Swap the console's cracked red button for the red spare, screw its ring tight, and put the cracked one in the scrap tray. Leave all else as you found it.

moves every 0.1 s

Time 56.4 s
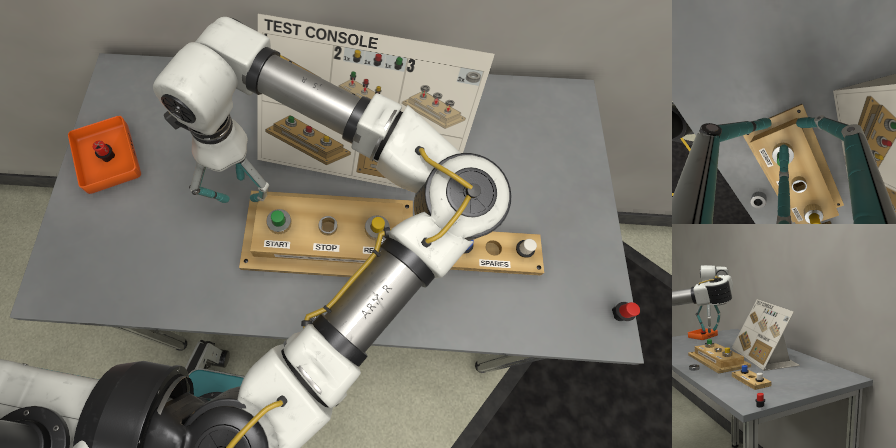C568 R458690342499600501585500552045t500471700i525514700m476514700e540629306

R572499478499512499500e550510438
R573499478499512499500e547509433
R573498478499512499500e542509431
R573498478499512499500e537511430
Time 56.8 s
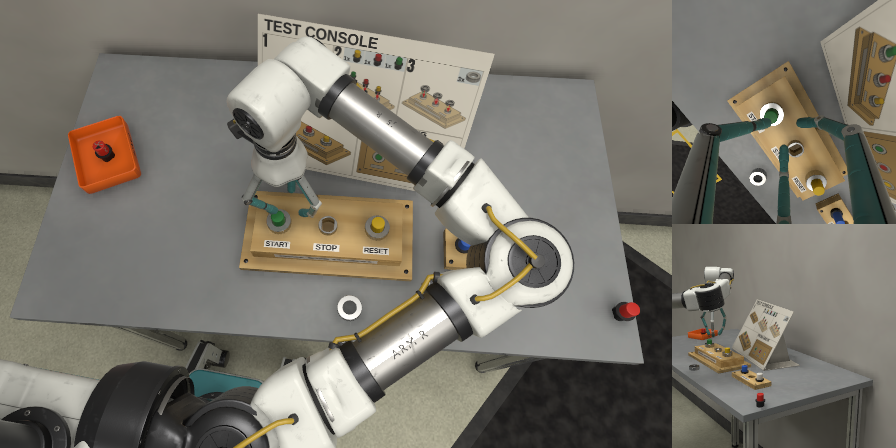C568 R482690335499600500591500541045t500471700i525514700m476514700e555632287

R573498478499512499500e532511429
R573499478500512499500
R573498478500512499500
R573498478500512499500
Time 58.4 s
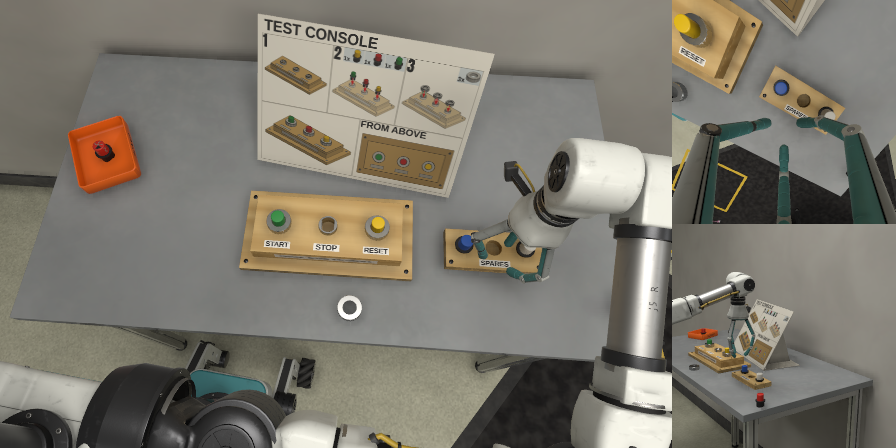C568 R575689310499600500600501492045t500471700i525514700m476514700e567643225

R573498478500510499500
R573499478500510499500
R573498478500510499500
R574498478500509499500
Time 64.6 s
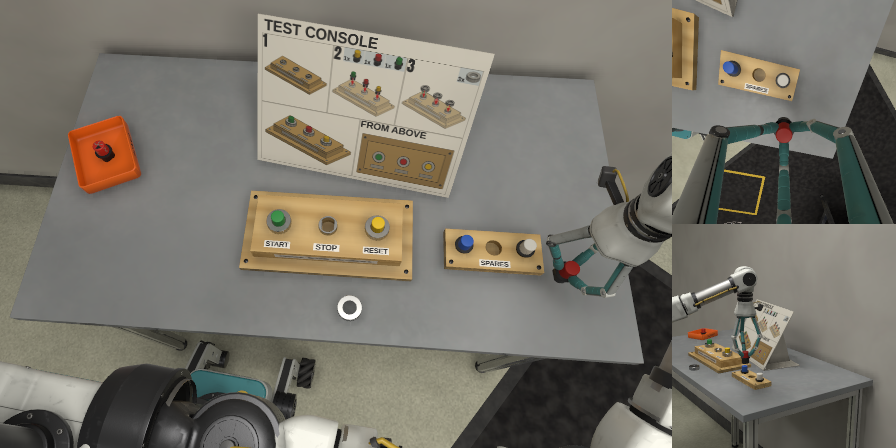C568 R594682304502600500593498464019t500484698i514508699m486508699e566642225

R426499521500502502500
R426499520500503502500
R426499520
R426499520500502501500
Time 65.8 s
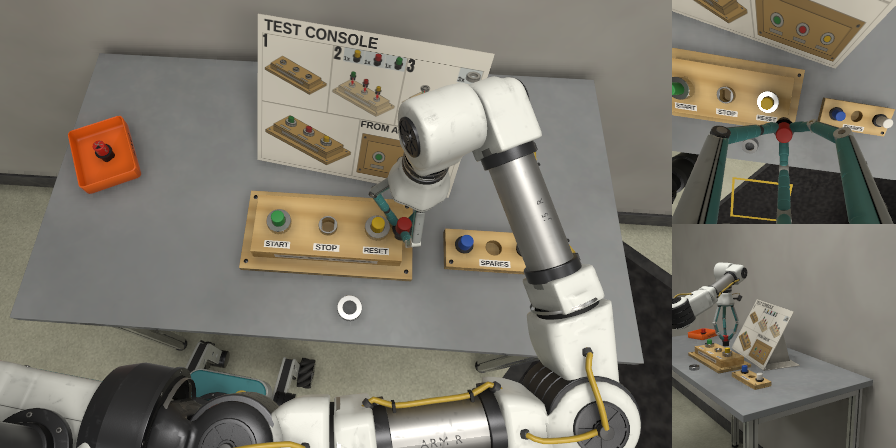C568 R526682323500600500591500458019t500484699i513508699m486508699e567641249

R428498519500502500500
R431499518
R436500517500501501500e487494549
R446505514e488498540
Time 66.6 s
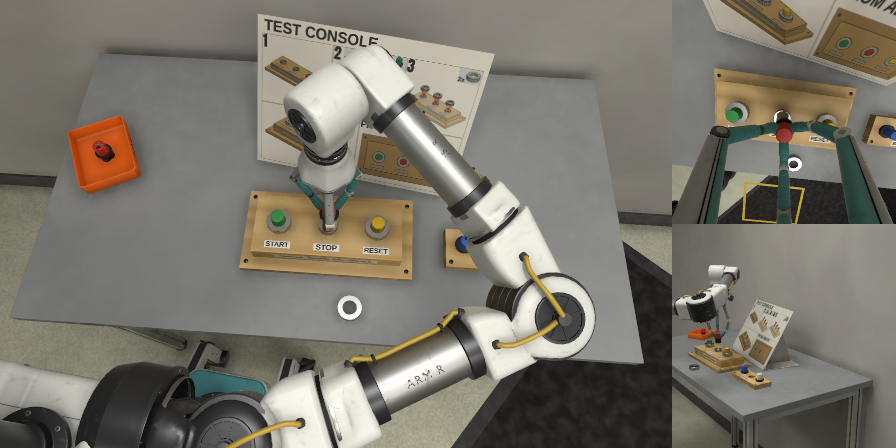C568 R497688332500600500590500456019t500484699i513508699m486508699e560640276

hold
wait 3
R499499499
hold
hold
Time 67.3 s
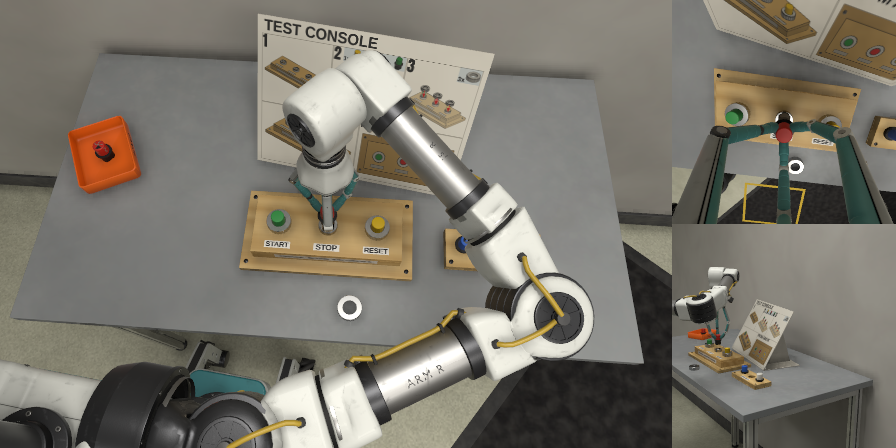C568 R496689332500600500590500456019t500484699i513508699m486508699e560640276

R499500499
Ri484490493m518491493
hold
R499499499
hold
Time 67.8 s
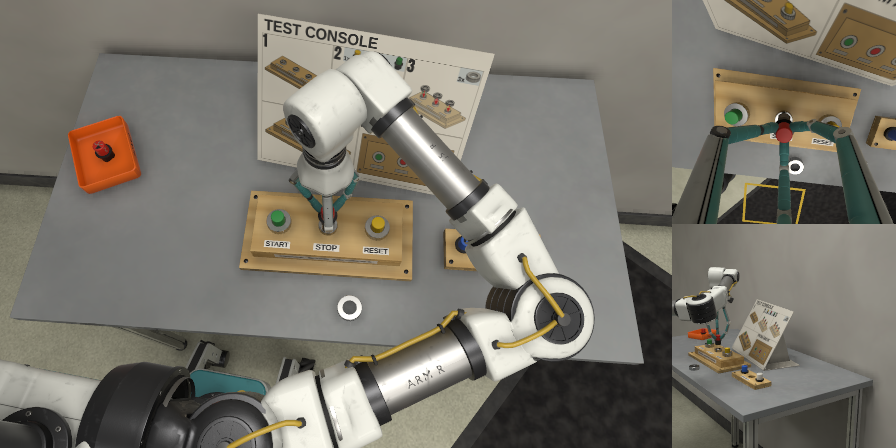C568 R496689332500600500590500456019t500484699i514508699m486508699e560641276

hold
R499503499
R499507499
R499510499500499500500
R499510499
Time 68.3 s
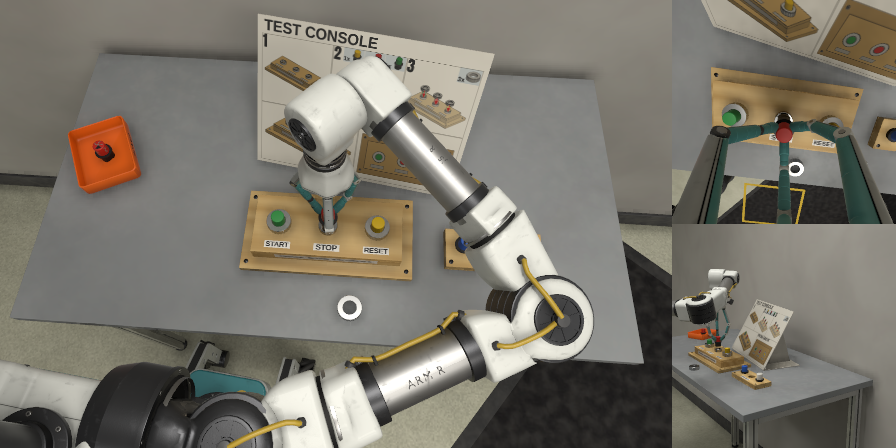C568 R496692332500600500590500457019t500484699i514508699m486508699e561641276

R498510499
R498509499
R499508499
R499507499
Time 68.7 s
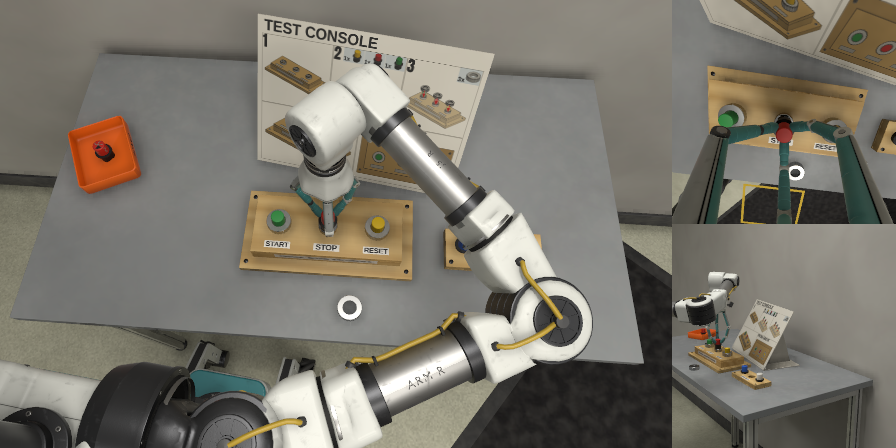C568 R496695332500600500590500457019t500484699i514508699m486508699e561643275

hold
hold
hold
hold
R499503499
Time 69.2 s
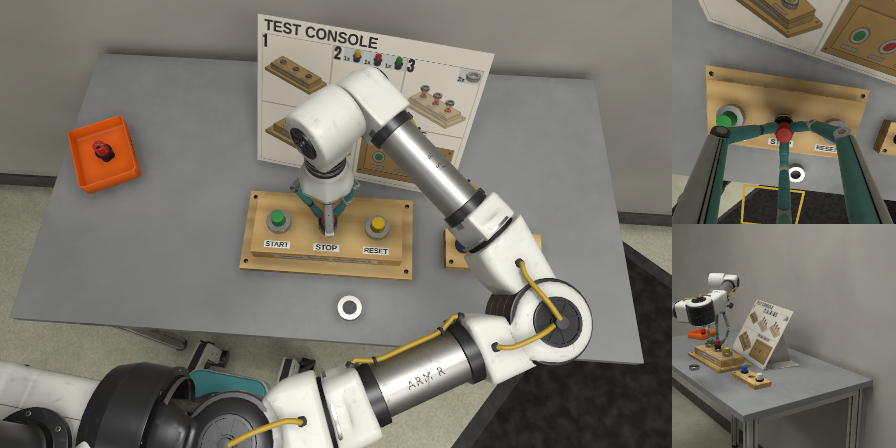C568 R496696332500600500590500457019t500484699i514508699m486508699e561643275

R499506499
R499508499
R499508499
R499507499
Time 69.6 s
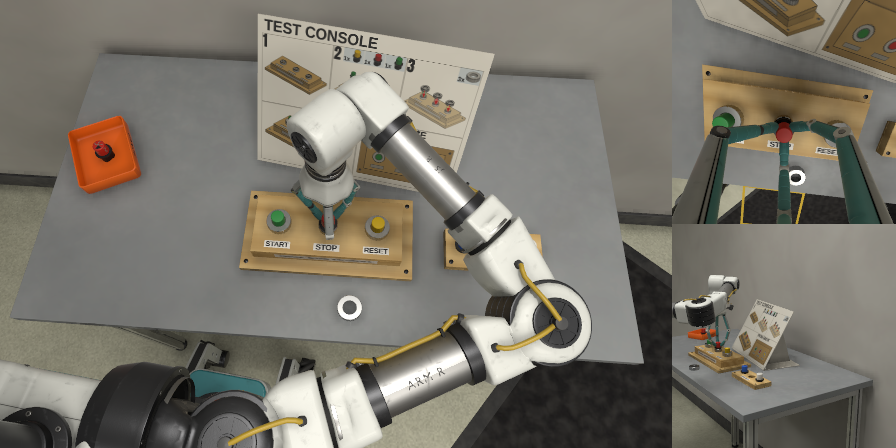C568 R496699332500600500590500457019t500484699i514508699m486508699e561644275

R499506499
hold
hold
Ri483491493m516490493
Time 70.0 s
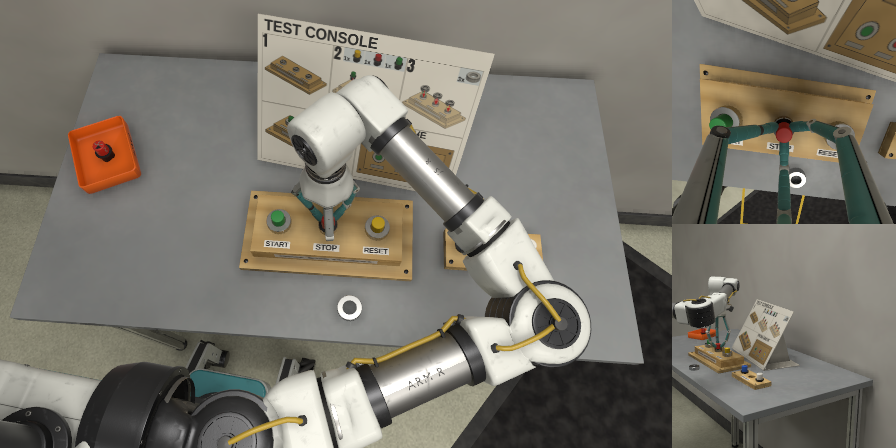C568 R496700332500600500590500457019t500484699i514508699m486508699e561645274

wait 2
Rt500506498i491496497m509495497
Rt500501500i500500501m500501500
Rt500499500i501500500m499501500
Rt500499500i501501500m499501500
Rt500498500i502501500m499501500
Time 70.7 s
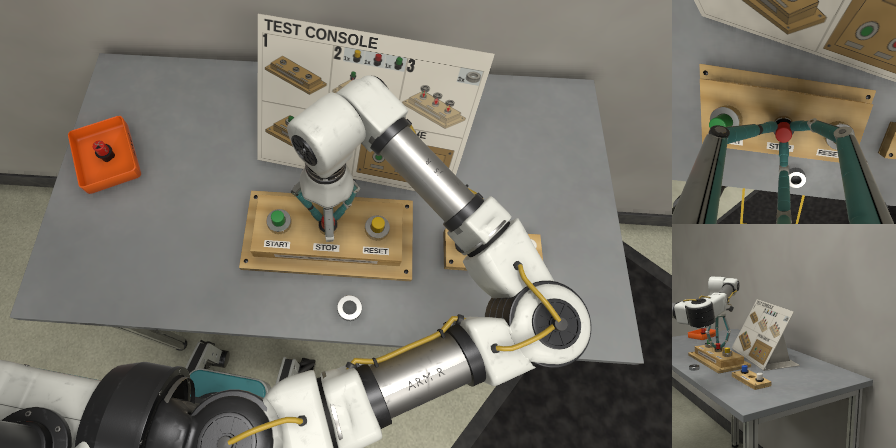C568 R496700332500600500590500457024t500481699i516509700m484509699e561645274

Rt500498500i502501500m498501500
Rt500491500i508504500m493504500
Rt500487500i512507500m488507500
Rt500485500i514508500m486508500
R498498499i509506500
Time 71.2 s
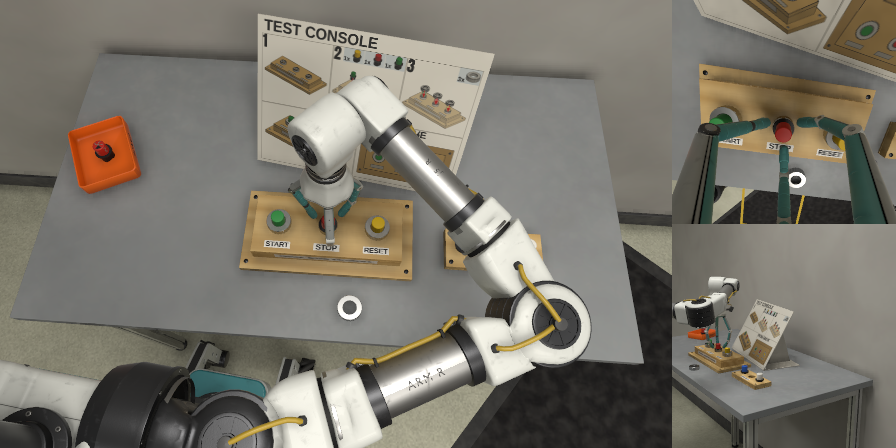C568 R496700332500600500590500457046t500470699i526514700m475515699e561645274

Rt500495500
hold
hold
R499498499
R499492499
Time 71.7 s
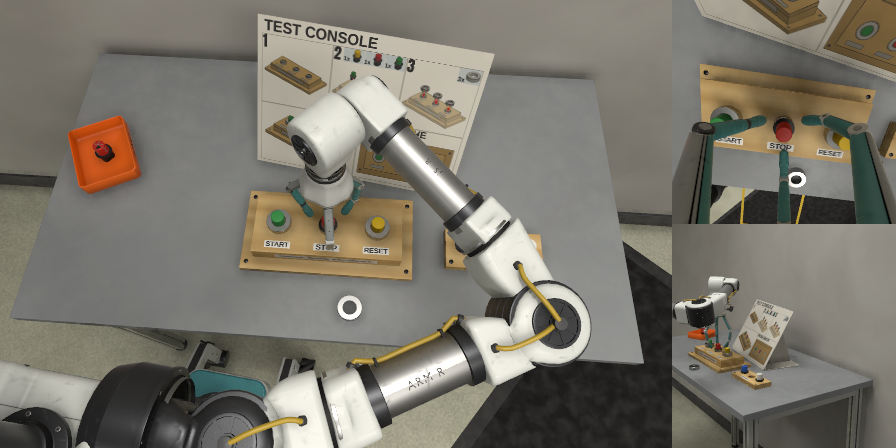C568 R496700332500600500590500457062t500463699i532519700m468519699e561645274

R499483499
R499473496500496500500
R501466490500490500500
R503468482500483499500
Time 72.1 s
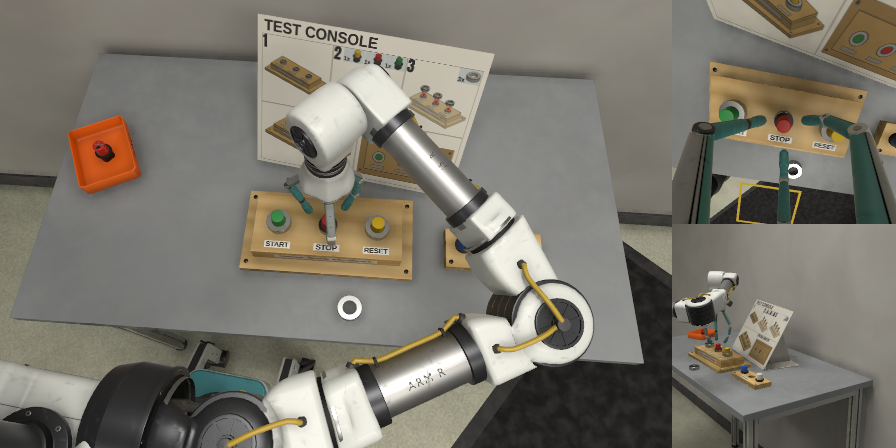C568 R497692330500600500593500462062t500463699i532519700m468519699e561643275

R506477472500478499500
R508488467500475500500
R508495464500474500500
R508500464500474500500e510500461
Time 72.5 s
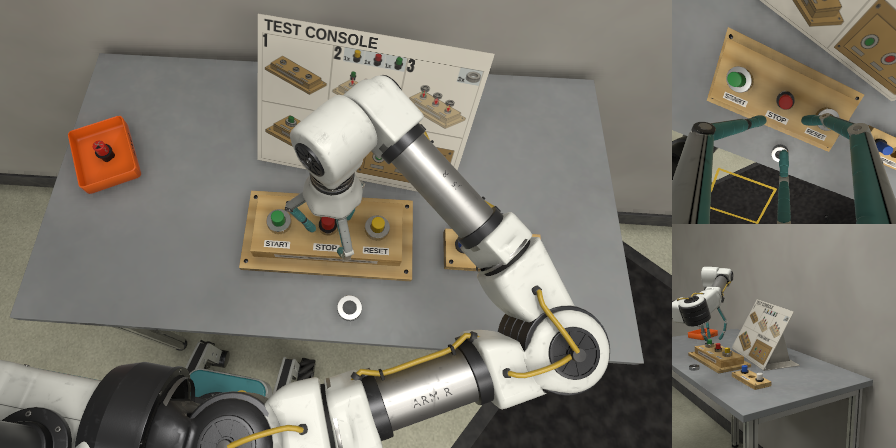C568 R499688321500600500599500487062t500463699i532519700m468519699e564642268

R507501465500474500500e509501461
R507502466499473500500e508500461
R507502467499473500500
R507503468499473500500
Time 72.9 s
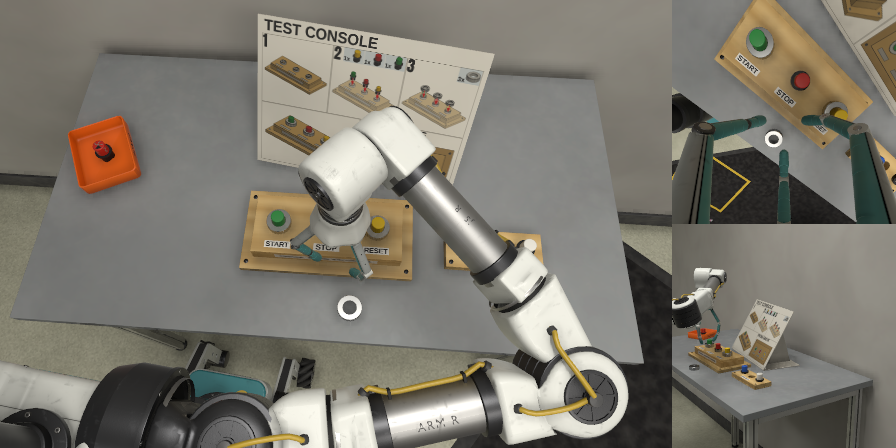C568 R502689312500600500599500513062t500463699i532519700m468519699e566641257

R507504468500473500500
R507508468500473500500
R507512469500473500500
R506517472500474500500
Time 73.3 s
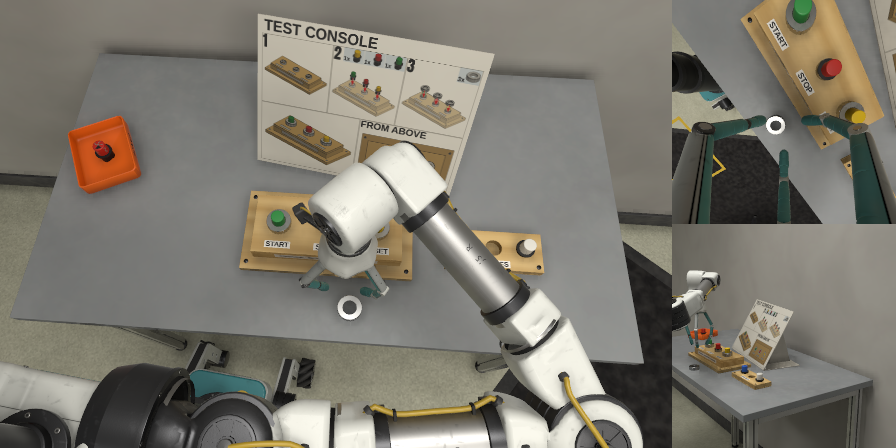C568 R505692301500600500590500544062t500463699i532519700m468519699e568642244

R505522475500474500500
R504528480500474500500
R502533485499474500500
R501535490500478500500
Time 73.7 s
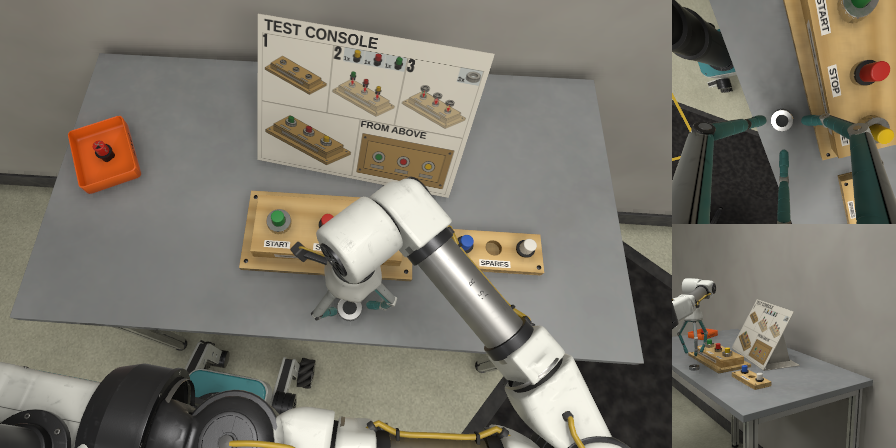C568 R506701295500600500574500567062t500463699i532519700m468519699e567643233

R500533494500483500500
R499524497500489500500
R499514498
hold
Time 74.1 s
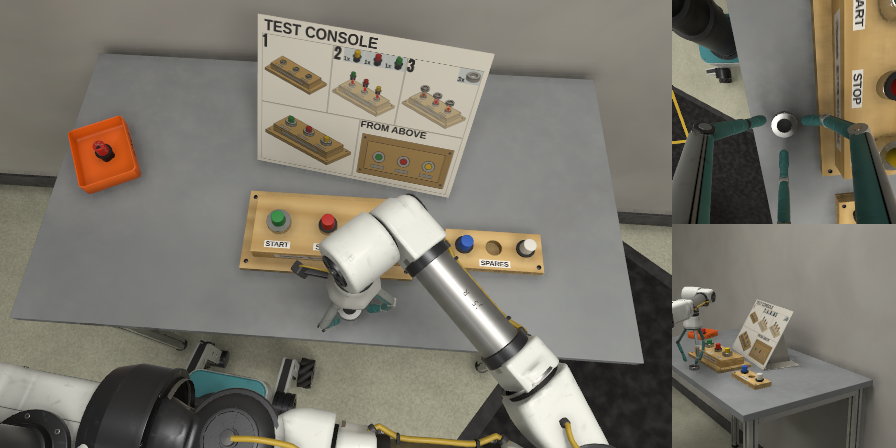C568 R507709294500600500565500576062t500463699i532519700m468519699e567643230

hold
hold
hold
R498508500
R498517500
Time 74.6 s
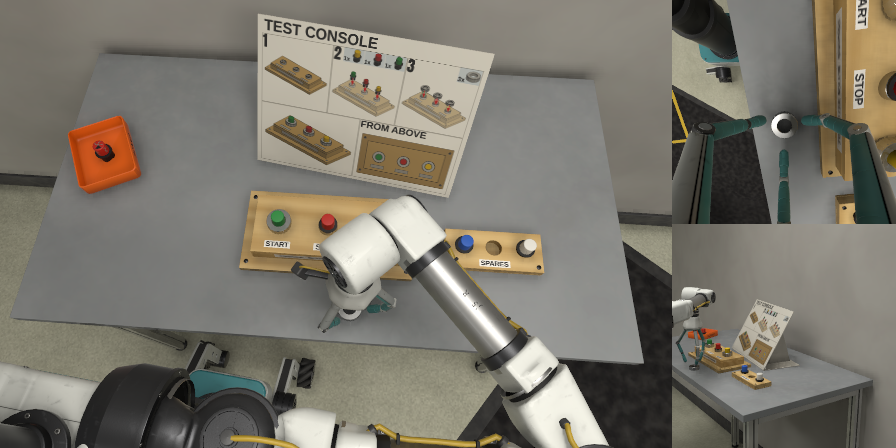C568 R507710294500600500565500576062t500463699i532519700m468519699e567643230

R498522500
R499520499
R499513499
R499507499
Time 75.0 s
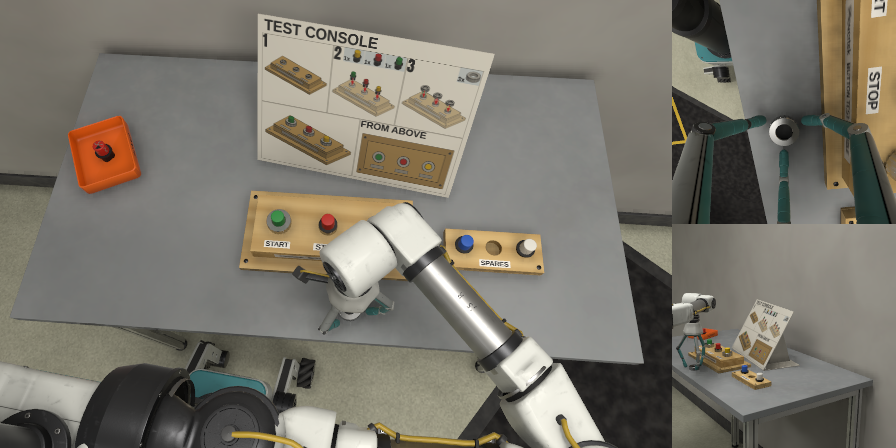C568 R507716294500600500565501576062t500463699i532519700m468519699e567644230

hold
hold
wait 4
R498498500
hold
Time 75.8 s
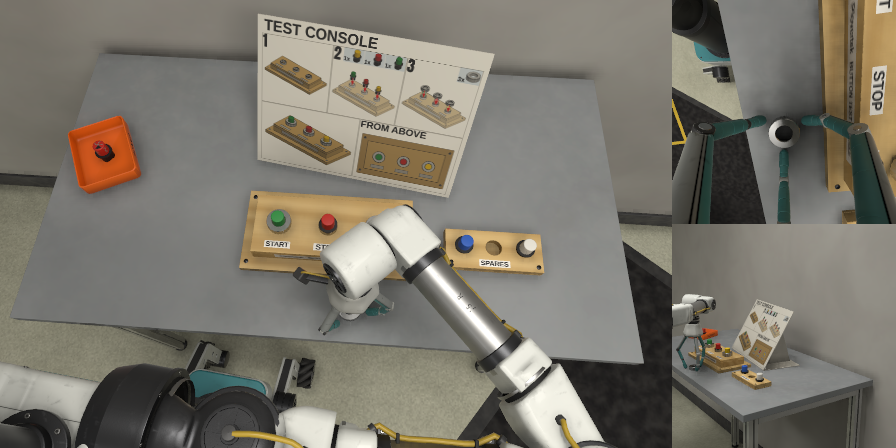C568 R507717294500600500565500576062t500463699i532519700m468519699e567644230

hold
hold
Rt500503500i497498500m502499500
Rt500508500i493495500m507496500
Rt500512500i489494500m510494500
